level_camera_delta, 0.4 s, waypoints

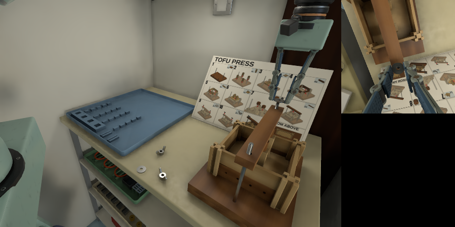R 314 164 445, 0 100 0, -77 0 63, 26. Base. Camera 382, 1 46 89, 100 -2 0

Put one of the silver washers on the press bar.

R499513500500500500494 B500500500
